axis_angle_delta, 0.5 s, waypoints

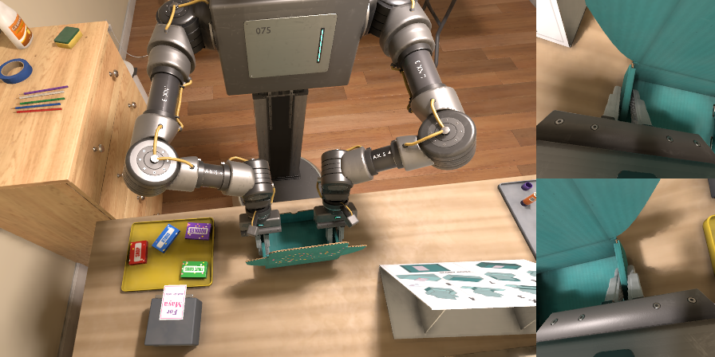R 522 -112 881, 54 2 -84, 3 -100 -1, 9. L 520 96 881, 54 1 -84, 3 -100 0, 18. Base. Camera 793 -97 1775, -49 2 -87, 9 100 -3

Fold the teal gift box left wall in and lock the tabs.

right position: 0.0 0.0 -0.1; rotation: 0.67 0.18 -0.72 0.4; gripper: 0.6
left position: 0.1 0.0 -0.1; rotation: 0.40 -0.91 0.09 0.4
base: 0.0 0.0 0.0
